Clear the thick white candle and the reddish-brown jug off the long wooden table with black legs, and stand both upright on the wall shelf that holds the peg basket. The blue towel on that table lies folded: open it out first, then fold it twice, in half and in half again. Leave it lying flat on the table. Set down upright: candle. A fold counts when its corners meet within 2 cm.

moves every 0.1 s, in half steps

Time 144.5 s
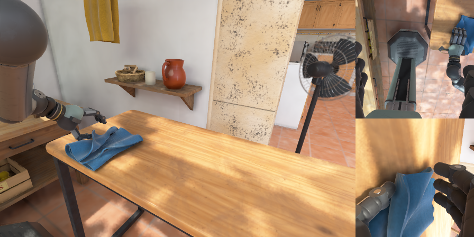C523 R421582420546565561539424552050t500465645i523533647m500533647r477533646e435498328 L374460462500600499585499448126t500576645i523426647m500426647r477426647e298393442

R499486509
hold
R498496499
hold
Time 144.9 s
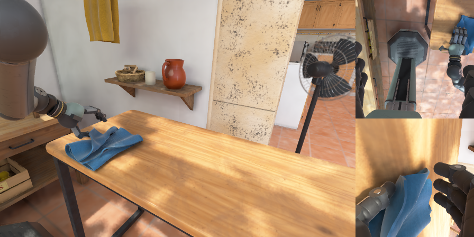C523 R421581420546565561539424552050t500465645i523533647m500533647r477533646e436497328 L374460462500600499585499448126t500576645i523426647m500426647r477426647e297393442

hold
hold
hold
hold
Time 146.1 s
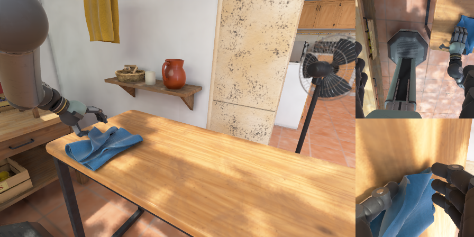C523 R421581421544572554545430556042t500470644i523529646m500530646r477530646e437493328 L374460462500600499585499448126t500576645i523426647m500426647r477426647e298393442

R500498500490502510500t500503501i500496501m500496501r500496501
R499498497491504508500i500495500m500496500
R499498497491504508500t500505500i500495500m500495500r500495500
R497498498490502510500t500504500i500495500m500495500r500495500
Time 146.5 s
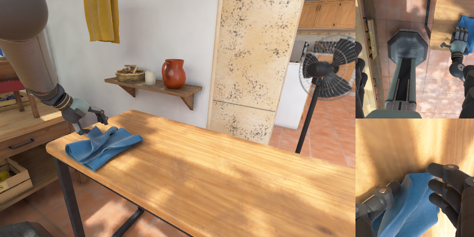C523 R421581421540577549550437559036t500472645i523525647m500526647r477527647e438489327 L374460462500600499585499448126t500576645i523426647m500426647r477426647e298393442

R497498498488502509500t500506500i500495500m500495500r500494500
R497500498488504509500i500495500m500495500r500495500
R499500497488504509500t500505500i500495500m500495500r500494500
R499498497491504508500t500504500i500495500m500495500r500495500
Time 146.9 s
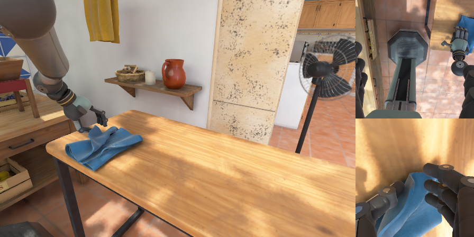C523 R422581421535584541556446563023t500478645i523519647m500519647r477520647e440488331 L374460462500600499585499448126t500576645i523426647m500426647r477426647e297393442

R498498496491504508500t500506500i500495500m500495500r500494500
R498498496i500495500m500495500r500495500
R498498496497504501500t500504500i500495500m500495500r500495500
R496498495t500504500i500495500m500495500r500495500e502498513
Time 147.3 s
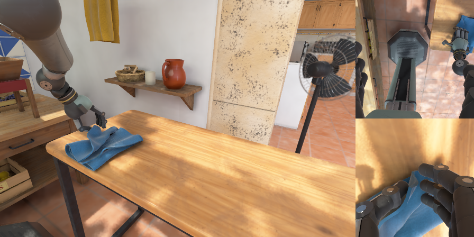C523 R421581420534587537559450563013t500483645i523513647m500514647r477514647e440489334 L374460462500600499585499448126t500576645i523426647m500426647r477426647e297393442

R495498497498502499500t500504500i500495500m500495500r500495500
Rt500504500i500495500m500495500r500495500
Rt500504500i500495500m500495500r500495500
Rt500504500i500495500m500495500r500495500
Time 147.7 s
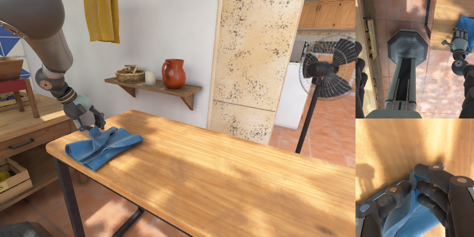C523 R421581420534587536559450564004t500487645i523508647m500509647r477508647e441489335 L374460462500600499585499448126t500576645i523426647m500426647r477426647e297393442

Rt500504500i500494500m500495500r500495500
Rt500505500i500494500m500494500r500494500
Rt500505500i500494500m500493500r500494500
Rt500506500m500492499
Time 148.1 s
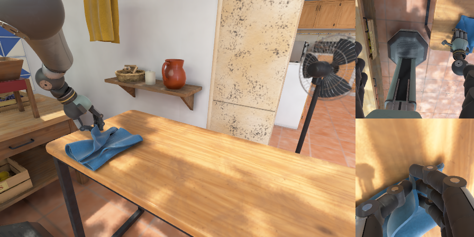C523 R421581420534587536559450564002t500488646i523502647m500507649r477503647e440489335 L374460462500600499585499448126t500576645i523426647m500426647r477426647e297393442

Rt500509496i500496498m500493497r500496498
Rt500518491i500492496m500487494r500492496
Rt500526486i500489494m500483492r500488494
R498498499t500526486i500490495m500482492
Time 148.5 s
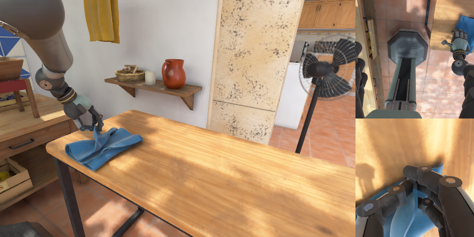C523 R421581420534587536559450564000t500490646i523493643m500508649r477497645e441489335 L374460462500600499585499448126t500576645i523426647m500426647r477426647e297393442

Ri500494497
Rt500523487
Rm500480491
hold
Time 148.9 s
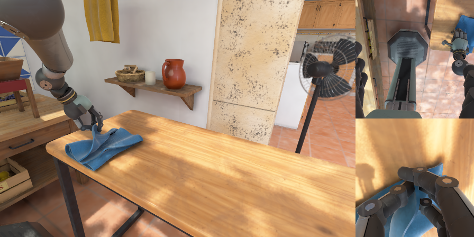C523 R421581420534587536559450564000t500492645i523489641m500509649r477495644e440489335 L374460462500600499585499448126t500576645i523426647m500426647r477426647e297393442

hold
R511480502494512510500
R526462499488522521500
R541456496486528524500
